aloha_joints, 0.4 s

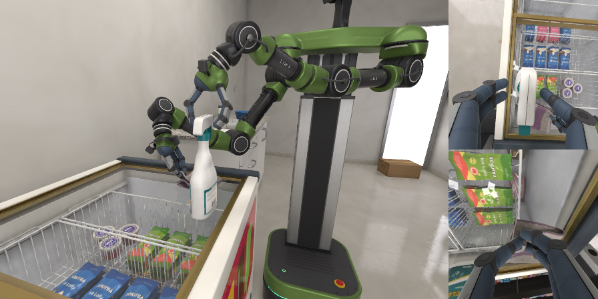R joints 47 33 88 40 -109 151, 494 -537 889, -16 33 -93, -98 -15 12, 0, tips 0 -6 145, 12 4 147, -12 5 147. L joints -49 77 36 15 -71 131, 621 -386 1094, 34 -1 -94, -2 -100 0, 52, tips 0 36 146, 12 -32 147, -12 -33 147. Torso joints 512. Camera 1123 -187 1163, -93 -27 -25, -29 96 1
[-0.853, 1.348, 0.623, 0.258, -1.240, 2.283, 0.41, 0.000, 0.036, 0.146, 0.012, -0.032, 0.147, -0.012, -0.033, 0.147, 0.812, 0.580, 1.540, 0.703, -1.906, 2.642, 0.00, 0.000, -0.006, 0.145, 0.012, 0.004, 0.147, -0.012, 0.005, 0.147, 0.512]

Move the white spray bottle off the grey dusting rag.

[-0.863, 1.355, 0.668, 0.247, -1.288, 2.305, 0.40, 0.000, 0.035, 0.146, 0.012, -0.033, 0.146, -0.012, -0.033, 0.147, 0.812, 0.580, 1.541, 0.703, -1.906, 2.642, 0.00, 0.000, 0.026, 0.123, 0.012, -0.023, 0.131, -0.012, -0.023, 0.131, 0.512]
